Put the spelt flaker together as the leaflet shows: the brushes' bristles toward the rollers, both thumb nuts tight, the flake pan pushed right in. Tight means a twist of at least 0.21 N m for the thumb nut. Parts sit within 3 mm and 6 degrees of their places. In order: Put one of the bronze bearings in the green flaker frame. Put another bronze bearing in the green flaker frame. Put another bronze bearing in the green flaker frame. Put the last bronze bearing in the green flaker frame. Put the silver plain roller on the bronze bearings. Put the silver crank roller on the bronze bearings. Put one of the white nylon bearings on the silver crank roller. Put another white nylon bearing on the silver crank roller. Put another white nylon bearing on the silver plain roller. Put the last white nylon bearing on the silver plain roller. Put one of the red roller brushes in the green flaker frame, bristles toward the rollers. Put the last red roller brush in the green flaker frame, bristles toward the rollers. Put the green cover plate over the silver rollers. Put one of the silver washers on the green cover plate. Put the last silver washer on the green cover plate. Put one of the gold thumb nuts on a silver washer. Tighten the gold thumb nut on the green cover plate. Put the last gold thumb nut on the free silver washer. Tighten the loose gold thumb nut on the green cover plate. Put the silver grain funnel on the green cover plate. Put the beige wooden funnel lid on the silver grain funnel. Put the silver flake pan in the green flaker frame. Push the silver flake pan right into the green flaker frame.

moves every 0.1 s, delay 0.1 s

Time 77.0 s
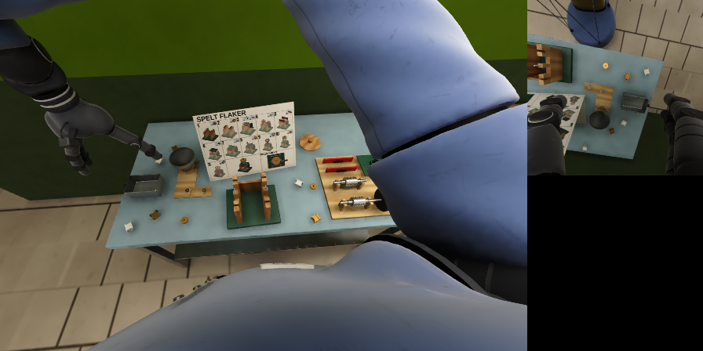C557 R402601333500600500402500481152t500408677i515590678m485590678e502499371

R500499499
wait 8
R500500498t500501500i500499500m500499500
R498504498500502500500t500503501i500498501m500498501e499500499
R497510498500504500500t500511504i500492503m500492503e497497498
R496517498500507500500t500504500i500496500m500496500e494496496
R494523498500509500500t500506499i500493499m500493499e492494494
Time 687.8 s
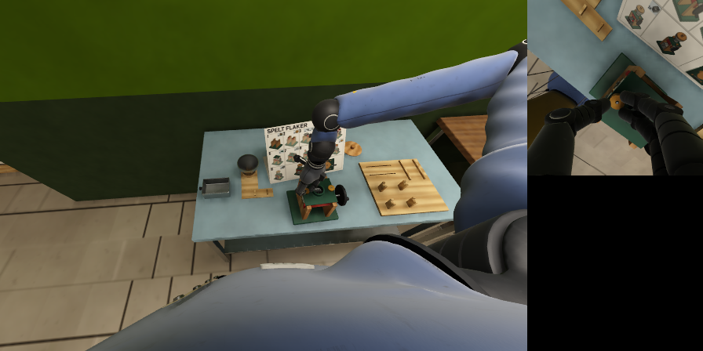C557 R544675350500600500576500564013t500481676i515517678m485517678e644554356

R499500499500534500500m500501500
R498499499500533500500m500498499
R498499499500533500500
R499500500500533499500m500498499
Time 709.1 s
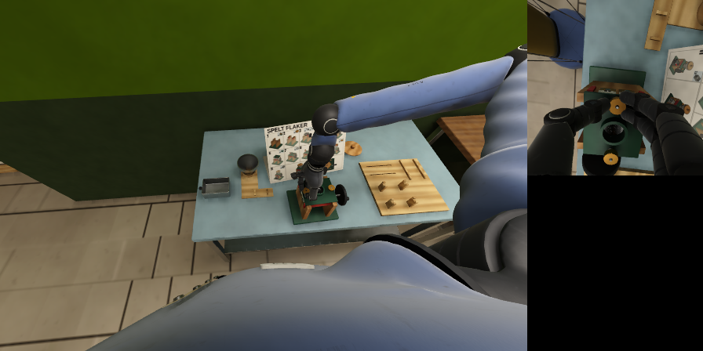C557 R544679350500600500484500599014t500481676i515516676m485520678e644556356

hold
R499499499500500500500
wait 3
Rt500518493i500490497m500481493
Rt500508497i500496499m500491497
Rt500499500i500501500m500501500
Rt500498500i500502500m500502500
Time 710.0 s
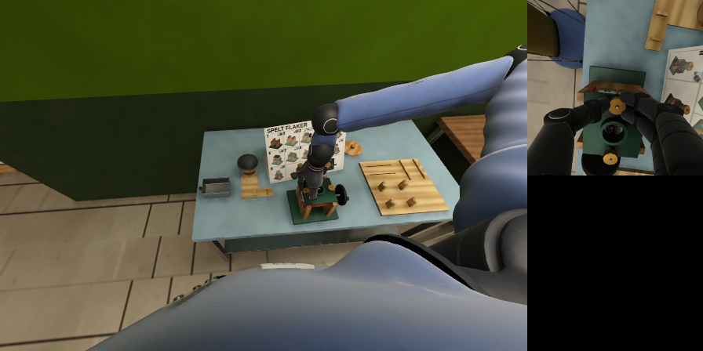C557 R544679350500600500483500599015t500481676i515516677m485520678e644556356

Rt500498500i500503500m500503500
Rt500497500i500504500m500503500
Rt500495500i500506501m500504500
Rt500495500i500508501
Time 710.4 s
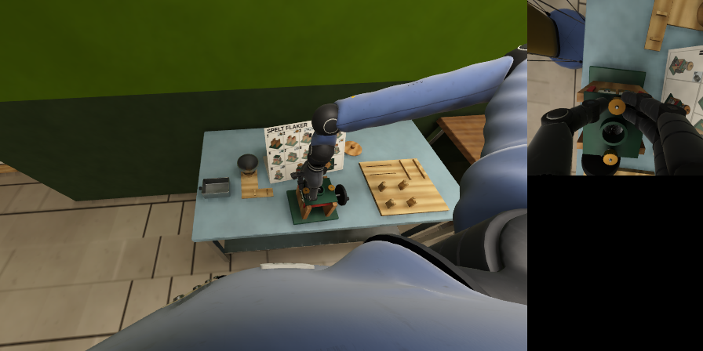C557 R544679350500600500484500599022t500477676i515520677m485524678e644556356

Ri500505501
hold
hold
R500498498500496500500
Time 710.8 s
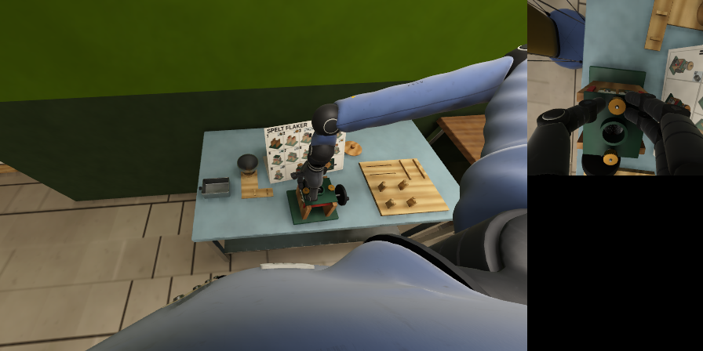C557 R544679350500600500484500599030t500473676i515526678m485526678e644556356

R500498498500488500500
R501498499500477500500
R500498499500467500500
R500498499500466500500e502496498
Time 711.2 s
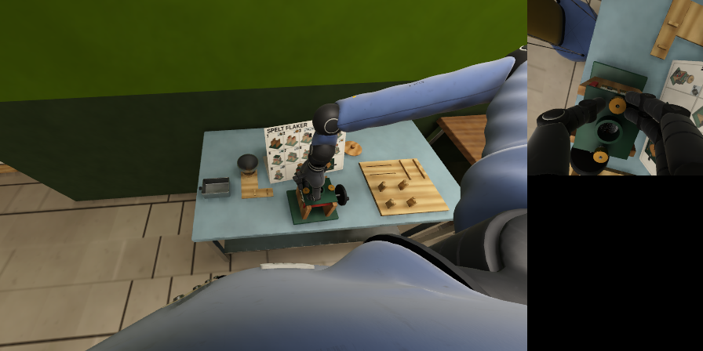C557 R545679350500600499460501592031t500473676i515526678m485526678e645556355

R500499500500469500500
R499499500500475500500
R499499499500482500500
R499498498501490500500
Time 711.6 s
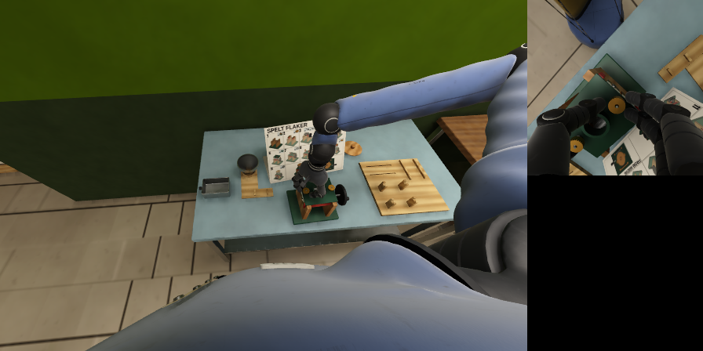C557 R545679350500600499426500567031t500473676i515526678m485526678e644555355

hold
hold
R499500499
Rt500503500i500497500m500496500
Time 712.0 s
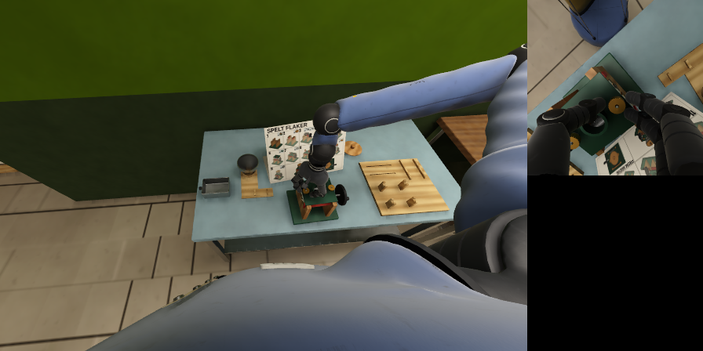C557 R545679350500600500422500562031t500473676i515526678m485526678e645555355

Rt500504500i500496500m500495500
Rt500504500i500496500m500495500
Rt500504500i500496500m500495500
Rt500504500i500496500m500495500
Rt500504500i500496500m500499500
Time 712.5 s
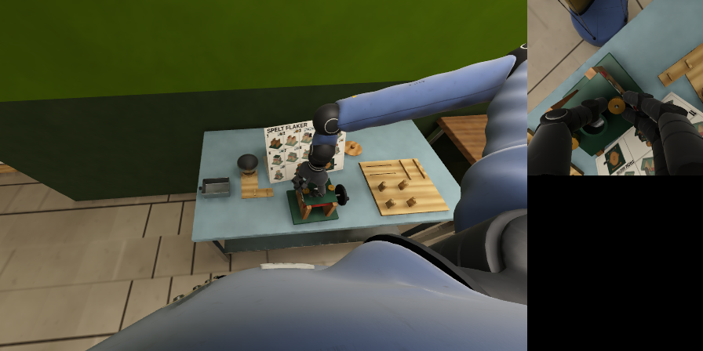C557 R545679350500600500422500562021t500478676i515521678m485521678e644555355

Rt500499500i500496500
Rt500501500i500501500m500498499
Rt500509497i500494498m500491497
Rt500518493i500489496m500485495
Rt500520491i500485494m500483494
hold
Rt500520492i500486495m500483494
Rt500521491i500485494m500482493
R499498499500502500500t500522490m500481493
R499499499500504500500
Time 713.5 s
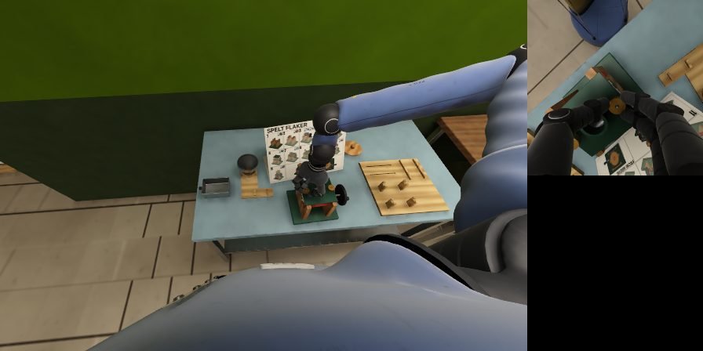C557 R545679350500600500422500563015t500480676i515517677m485519678e644555355

R499499499500506499500i500485494
R499498499500506499500t500517493i500489496m500485495
R499498499500506500500t500515494i500490496m500487495
R499498498500506500500t500516493m500486495
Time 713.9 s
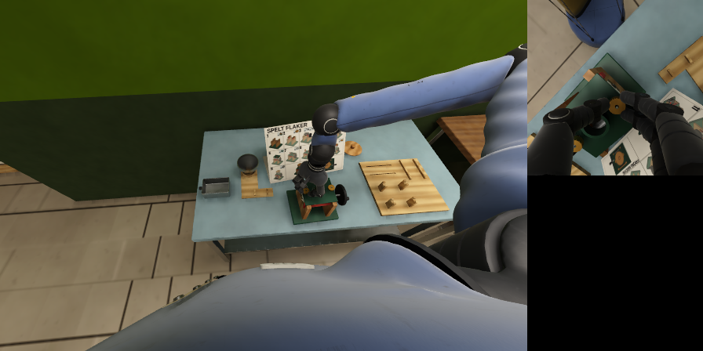C557 R545679350500600500427500568015t500480676i515517677m485519678e644556356

R500498498500506500500t500519492i500488495m500484494
R500499499500506500500t500521491i500486495m500481493
R499499499500506500500i500486494
R499498499500506500500
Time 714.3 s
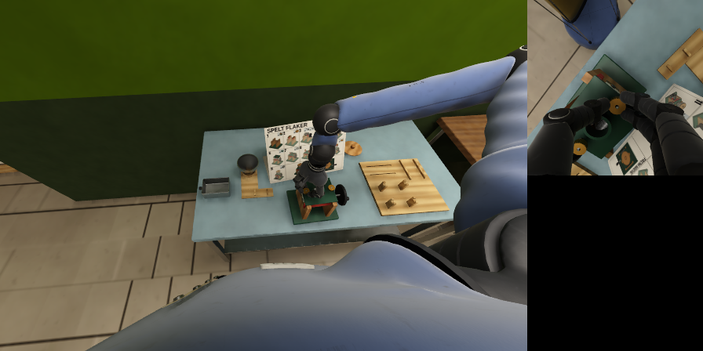C557 R545679350500600500433500574015t500481676i515516677m485520678e645556355

R500498499500506500500e502497497
R500498499500506499500
R500498499500505499500m500480492
hold
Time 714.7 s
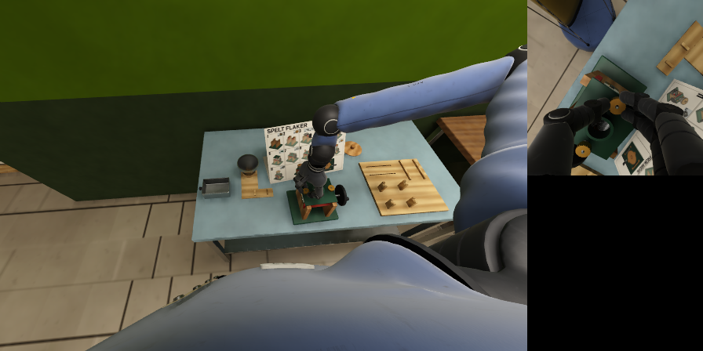C557 R545680350500600500439500579014t500481676i515516677m485520678e644556356

R500498499500503500500
hold
R500498499500503500500
hold
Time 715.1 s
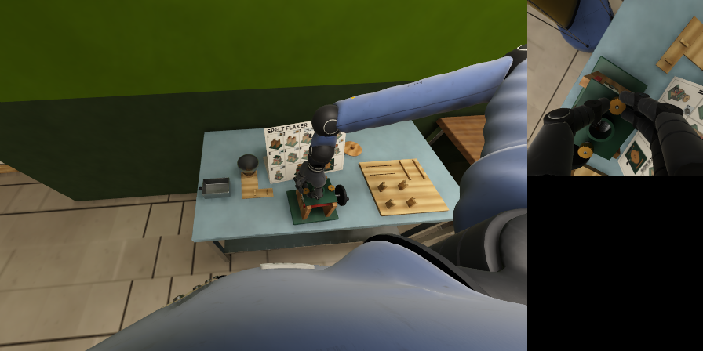C557 R545680350500600500442500582014t500481676i515516677m485520678e644556356

R500498499500503500500
hold
R500499499500503500500
hold
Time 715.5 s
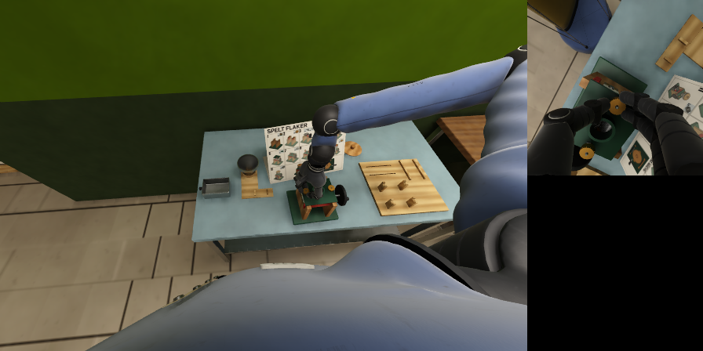C557 R545680350500600500444500583014t500481676i515516677m485520678e644556355

R500498499500502500500t500519491i500488496
R499498499500503500500i500489496
R499498499500504500500
R500498499500505499500
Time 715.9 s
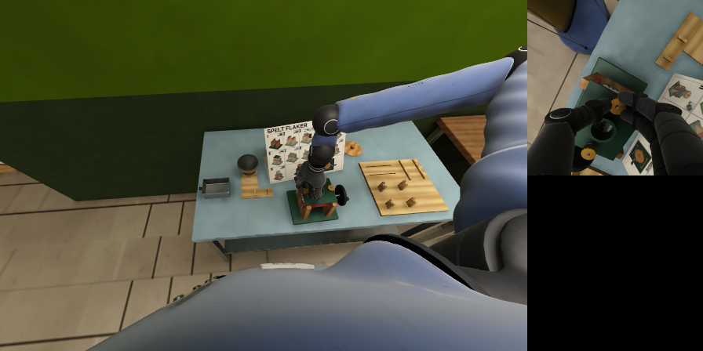C557 R545680350500600499447500585010t500483675i515513676m485518678e645556355

R500498499500506499500
R499498499500506500500
R499498499500507500500
R500498499500506500500
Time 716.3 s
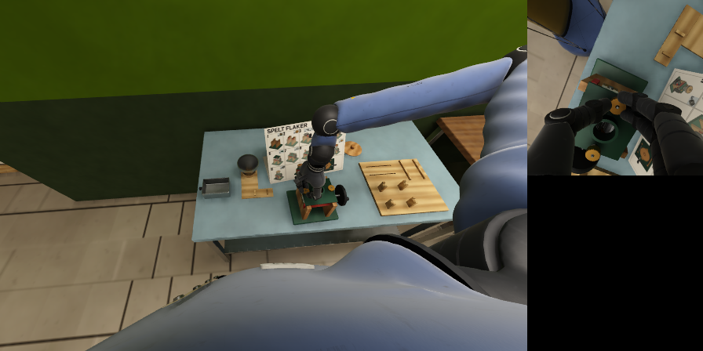C557 R545680350500600499454501589010t500483675i515513676m485519678e645557355

R500498499500505500500
hold
R499498499500503500500
hold
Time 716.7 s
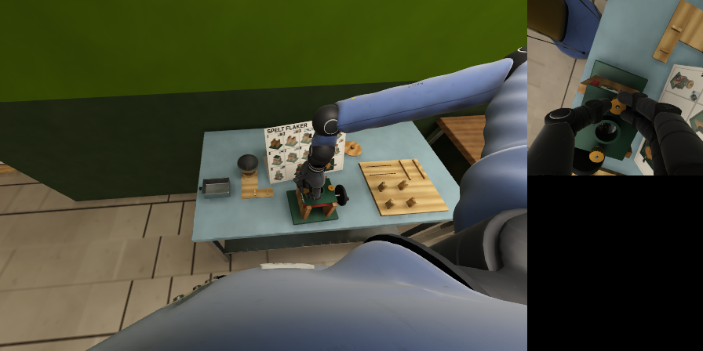C557 R545680350500600499460500592010t500483675i515513676m485518678e645557355

R500498499500503500500
hold
R500498499500503499500
hold
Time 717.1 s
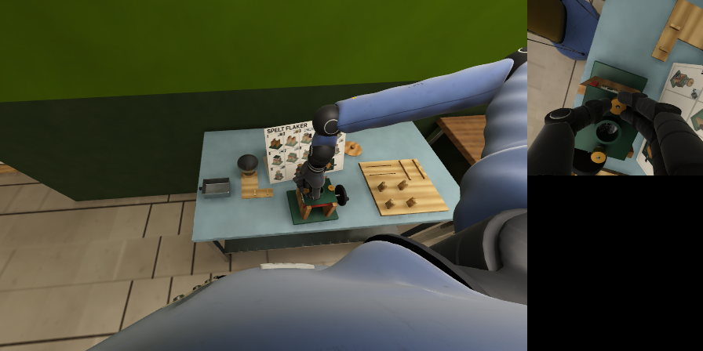C557 R544680350500600499462500593010t500483675i515512676m485518678e645557355

R500499499500503500500
R500499499500503500500
hold
R500498499500503500500
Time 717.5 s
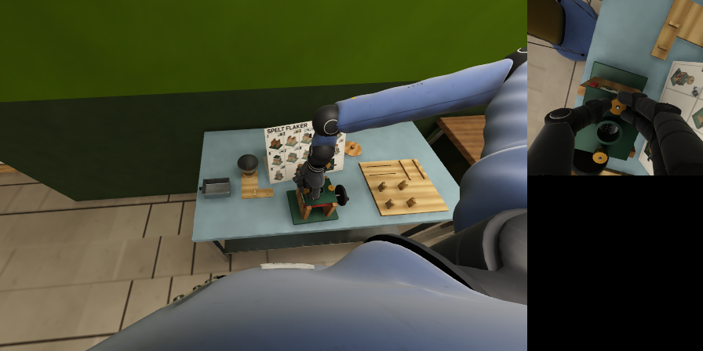C557 R544680350500600499465501594009t500483675i515512676m485519678e645557355

R500498499500505500500
R500498499500506500500
R500498499500506499500e502497500
R500499499500506499500
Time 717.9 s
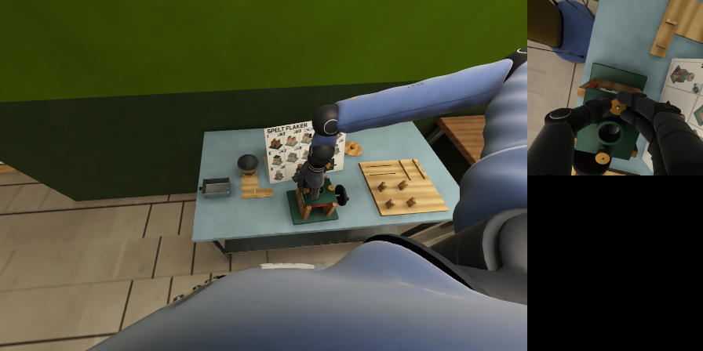C557 R544680350500600499471500596009t500483675i515511675m485519678e645557355

R500498499500506500500t500520491i500492497m500480492
R501498499500507500500
R501498499500507500500
R501498499500506500500
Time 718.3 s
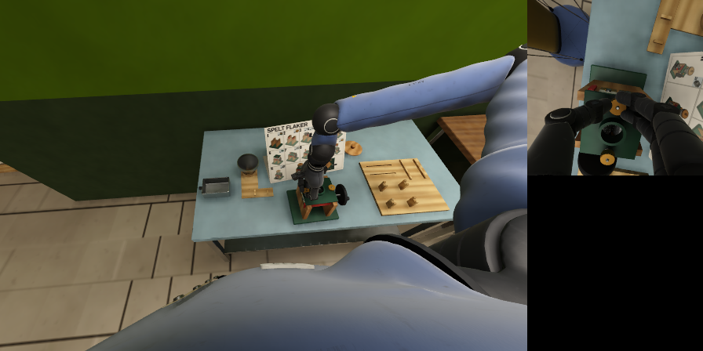C557 R544678350500600499479501598008t500484675i515510675m485519678e644556355

hold
Rm500478491
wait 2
R499499499500500500500
hold
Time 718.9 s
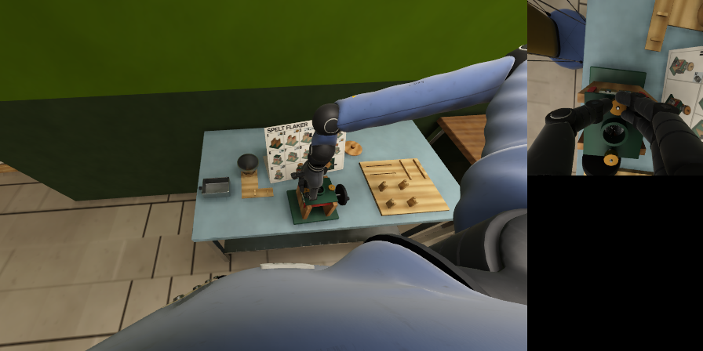C557 R544678350500600499484500599008t500484675i515509675m485520678e645556355

hold
hold
Ri500492496m500480493
hold
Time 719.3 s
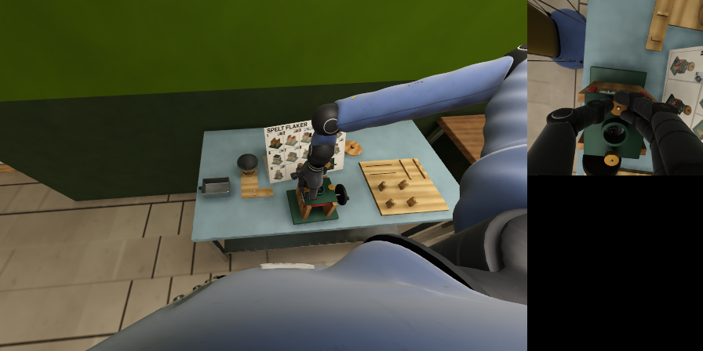C557 R544679350500600499484501599004t500487674i515507675m485518678e644556356

R500499499
Ri500499500
hold
hold
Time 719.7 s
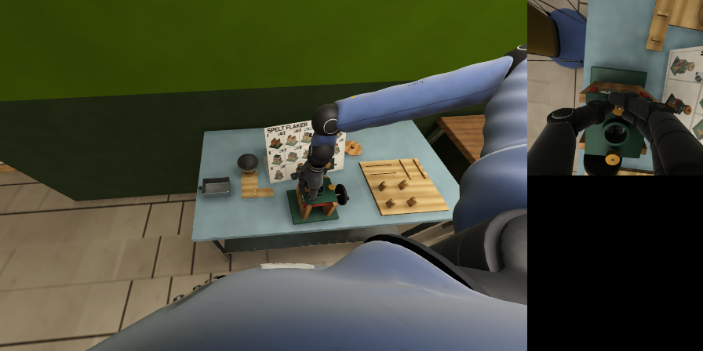C557 R544678349500600500484500599000t500488673i515498670m485521679e644556356

hold
R497500501t500515494i500503502m500478492
Ri500503502
Rt500514494m500481493
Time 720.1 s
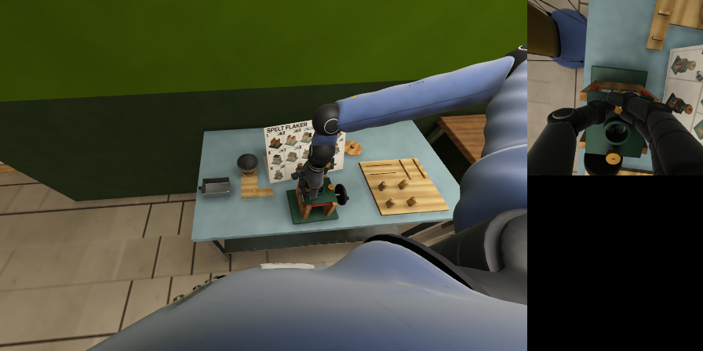C557 R544678349500600499484501599000t500489673i515496669m485518678e644556356

Rt500507497i500502501m500491497
Rt500500499i500501500m500501500
Rt500498499i500502500m500502500
Rt500497500i500507502m500503500
Rt500488501i500523506m500508499
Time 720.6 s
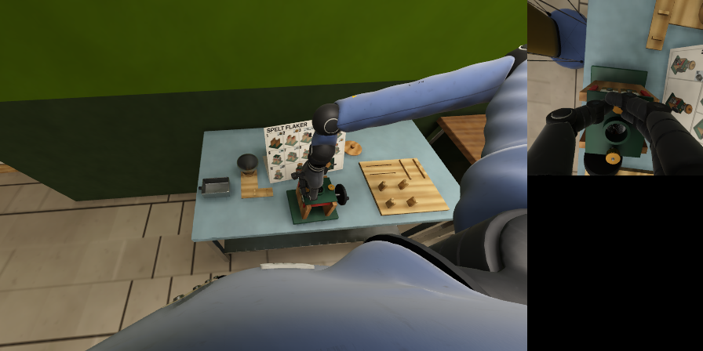C557 R544678349500600499484501599000t500486674i515494668m485521679e644556356

Rt500489502i500527508m500505499
Rt500491502i500531509m500502499
Rt500496502i500535511
Rt500498501i500537510
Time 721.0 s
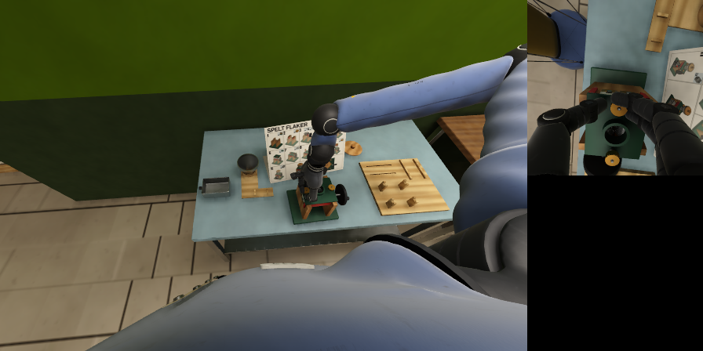C557 R544678349500600499484501599019t500475675i515505669m485528678e644556356

Ri500534509m500498500
R501499500500495499500i500503501
R501498500500488499500i500491499
R501498499500478500500i500486498
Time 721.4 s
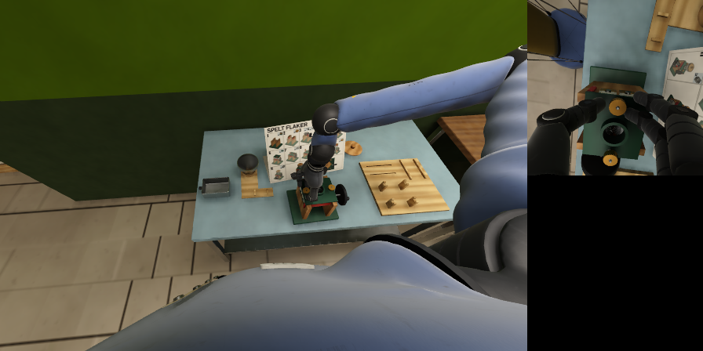C557 R544679350500600499480501598038t500473676i515540680m485526678e644556356

R501498499500468500500
R500499499500466500500e503497498
R499499499500470500500e502496499
R499499499500477500500
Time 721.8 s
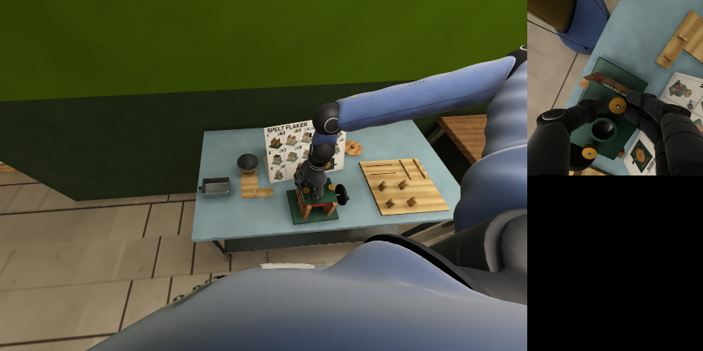C557 R545678350500600499443501582031t500473676i515527679m485526678e644555355

R499499499500483500500
R499499499500490500500
R499499499500496500500
hold
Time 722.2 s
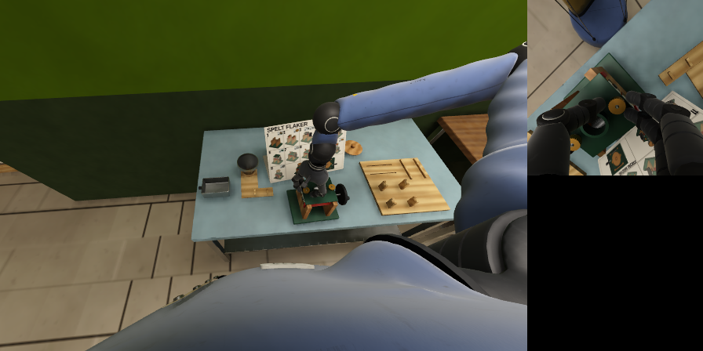C557 R545678350500600499423501564031t500473676i515527678m485526678e644554355

hold
hold
hold
hold
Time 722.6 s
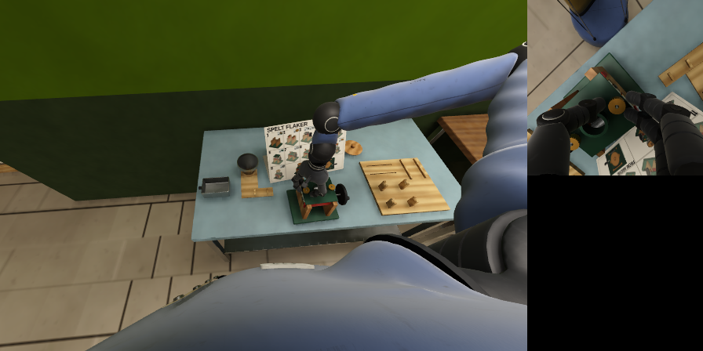C557 R545678350500600499422501563031t500473676i515527678m485526678e644554355

hold
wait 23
R500498499
R501498499t500503501i500495500m500496500
Rt500504501i500494500m500495500
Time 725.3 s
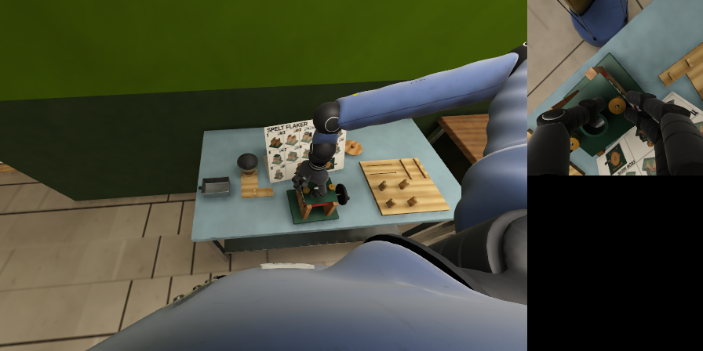C557 R545677350500600499422501563031t500473676i515526678m485526678e645554355

Rt500505500i500494500m500495500
Rt500506500i500498500m500495500
Rt500506500m500495500
Rt500506500i500500499m500499500
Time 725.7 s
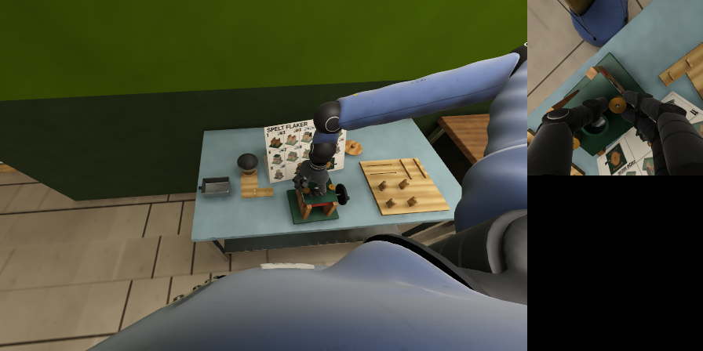C557 R545677350500600499422501563020t500479677i515522679m485521678e645554355

Rt500505498i500494498m500495498
R499499499t500516492i500484494m500486494
Rt500526486i500476491m500477490
Rt500529485i500475490m500476490
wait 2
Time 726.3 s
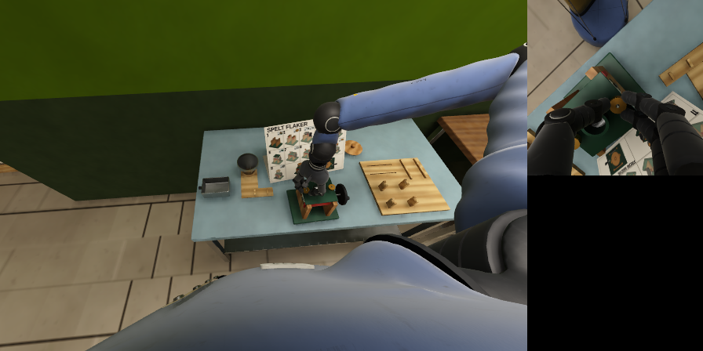C557 R545678350500600499422500563015t500482676i515519678m485519677e645554355

hold
Ri500478491
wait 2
R499498499500502500500
R499498499500505500500
R499498499500506500500
R499498499501506499500
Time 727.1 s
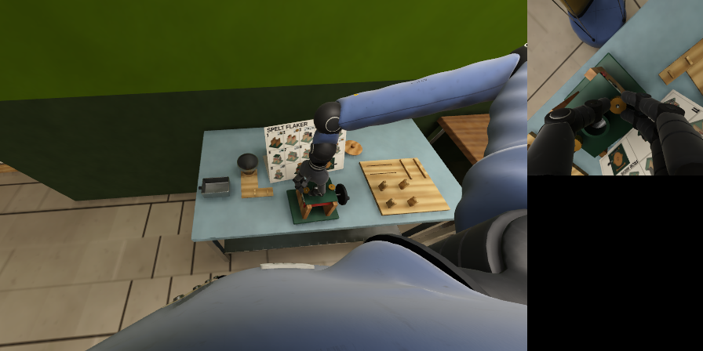C557 R545678350500600499425500567014t500482676i515519678m485519677e645554355

R499498500501506499500
R500498500500506500500
R500498500500506500500
R500498500500506500500
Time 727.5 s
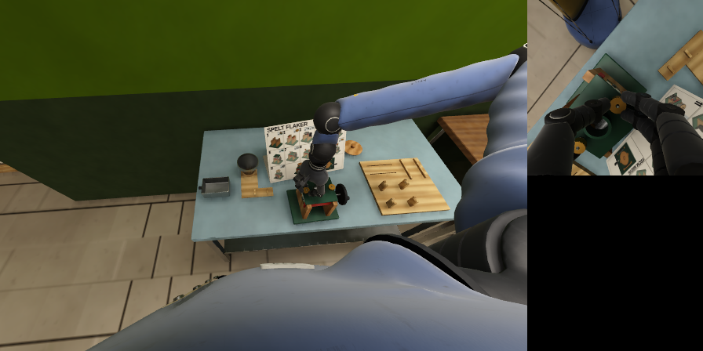C557 R545678350500600499431500573014t500482676i515519678m485519677e645555355

R500498500500506500500
R500498500500506500500
R500498500500506499500
R500498500500506499500
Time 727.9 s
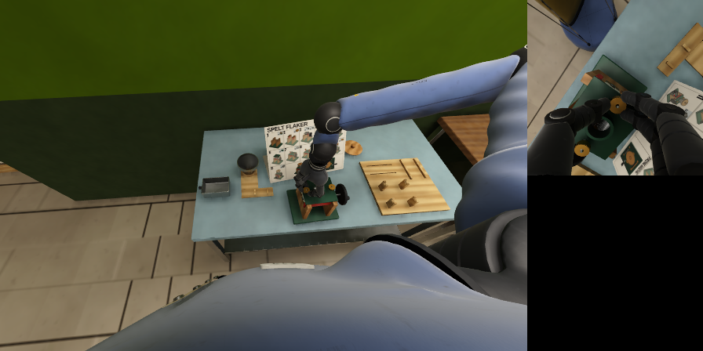C557 R545678350500600499438500578014t500482676i515519678m485519677e646555355

R500498500500506500500e503497497
R500498500501507500500
R500498500501507499500
R500498500500506499500
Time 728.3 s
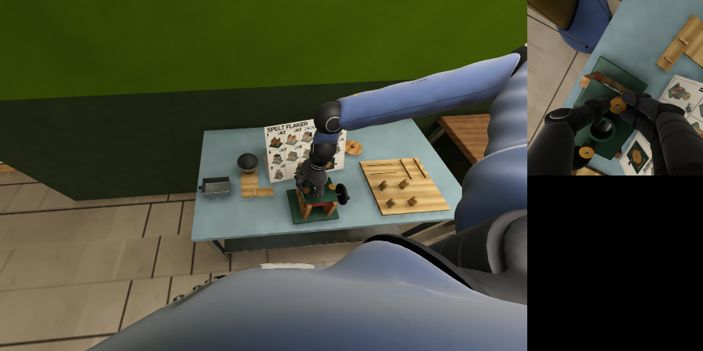C557 R545677350500600500445500583014t500482676i515518678m485519677e645554355

R500498500500506500500
R501498500500506500500
R501498500500507500500
R500498500500507499500
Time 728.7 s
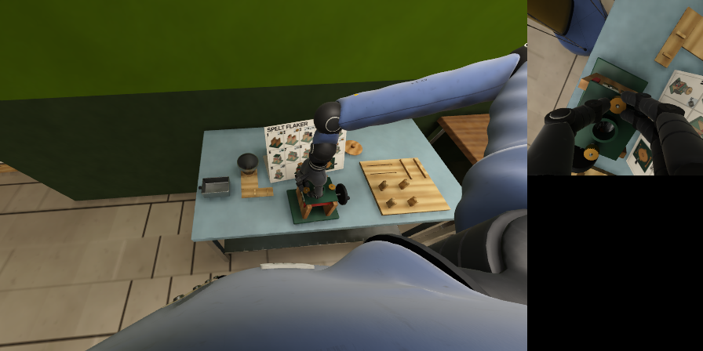C557 R545677350500600499452501588014t500482676i515518678m485519677e645554355

R500498500500506499500
R500498500500506500500
R501497500501505500500
R501497500501503499500
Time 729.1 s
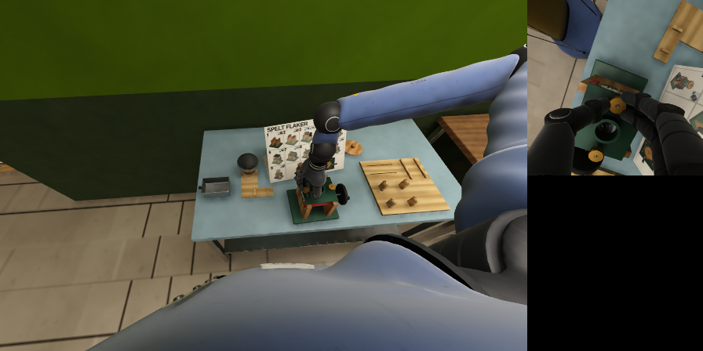C557 R545677350500600499460501591014t500482676i515518677m485519677e645555355

R501498500500503499500
R500498500500503500500
R501497500500503500500
hold
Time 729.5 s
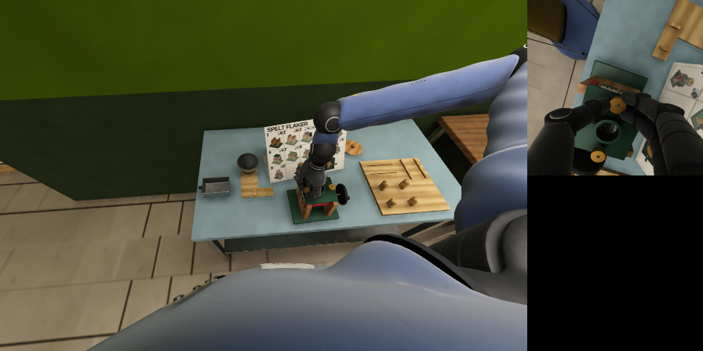C557 R545677350500600499462500593014t500482676i515518677m485519677e645555355

R501498500500502499500
R501498500500503499500
R501498500501503500500
R501498500501503500500
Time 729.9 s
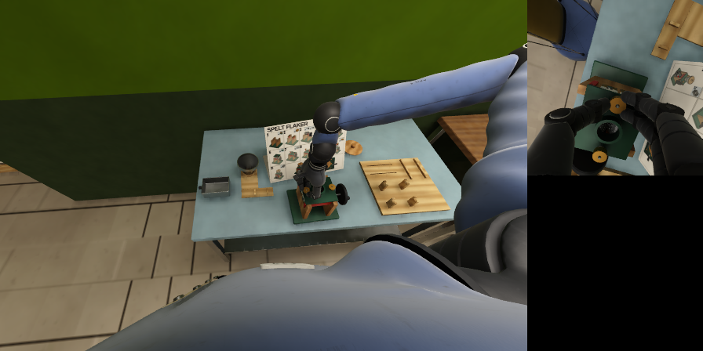C557 R545677350500600499465501594014t500482676i515518677m485519677e645555355

hold
R501498500500503499500
hold
R501498500500502500500
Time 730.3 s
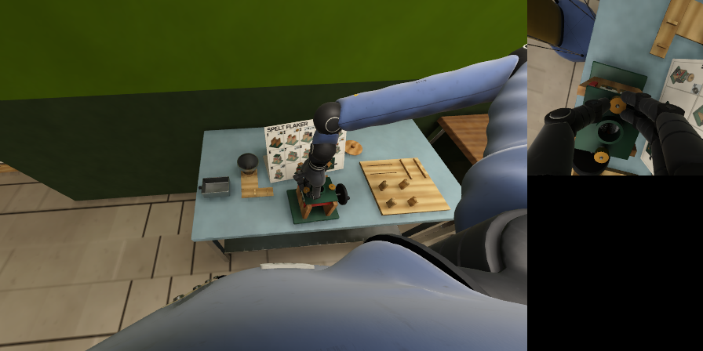C557 R545677350500600500468500595014t500482676i515518677m485519677e645555355

R501498500500503500500
R501498500500503499500
R501498500500503499500
R501498500500503500500
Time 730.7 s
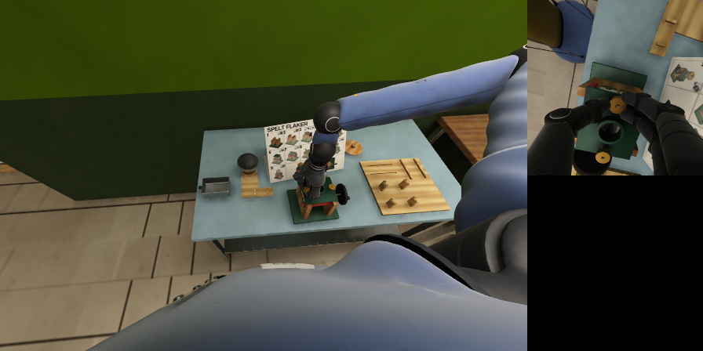C557 R545677350500600499470501596014t500482676i515518677m485519677e645555355

R501497500500504500500
R501497500500506499500
R501498500500507499500
R501498500501506499500e503497498
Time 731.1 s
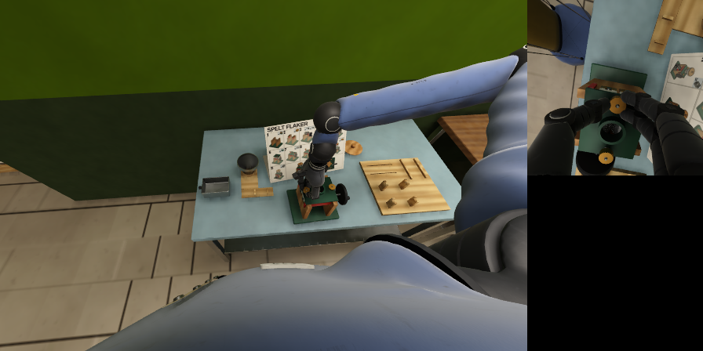C557 R545677350500600499476501597014t500482676i515518677m485519677e645555355

Re504496497
R501498500500502500500
hold
hold
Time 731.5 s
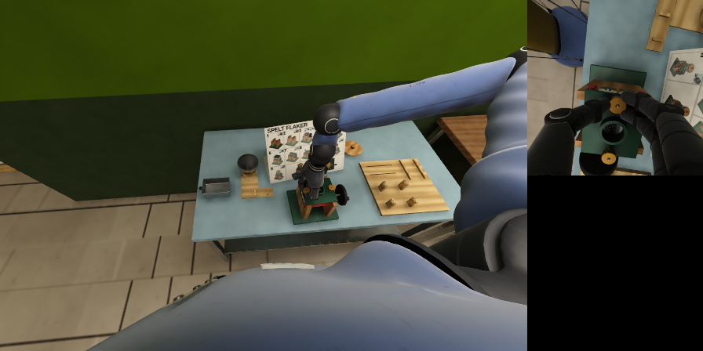C557 R545679350500600499480501598014t500482676i515518677m485519677e645556355

hold
hold
hold
hold
hold
Rt500528485i500480492m500477490
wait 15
R501497500500503499500
R501498500500505499500
R501498500500505499500
